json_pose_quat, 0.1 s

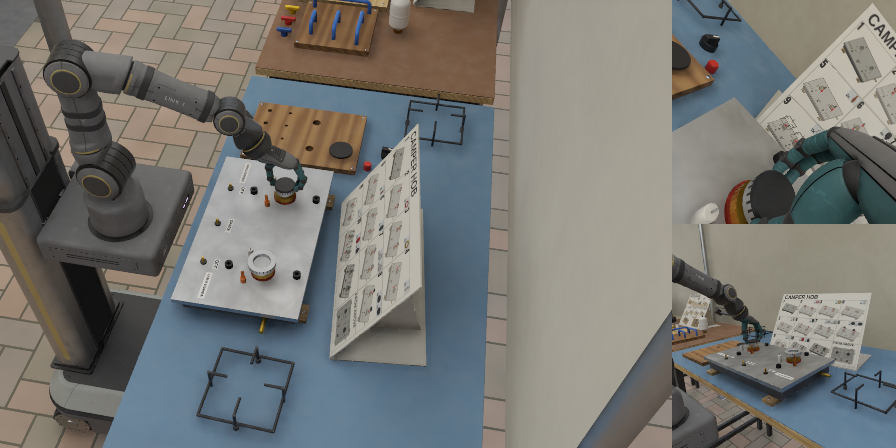R 444 67 86, 1 0 -100, 100 0 1, 41, tips 13 12 104, 20 65 106, 5 66 105. Base. Camera 713 -1008 1229, -9 65 -76, 98 17 3
{"arm": {"position": [0.444, 0.067, 0.086], "rotation": [0.004, 0.706, 0.708, 0.003], "gripper": 0.041, "thumb": [0.013, 0.012, 0.104], "index": [0.020, 0.065, 0.106], "middle": [0.005, 0.066, 0.105]}, "base": [0.000, 0.000, 0.000]}

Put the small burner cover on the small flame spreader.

{"arm": {"position": [0.443, 0.067, 0.085], "rotation": [0.003, 0.706, 0.708, 0.002], "gripper": 0.044, "thumb": [0.013, 0.010, 0.104], "index": [0.020, 0.066, 0.105], "middle": [0.005, 0.067, 0.105]}}
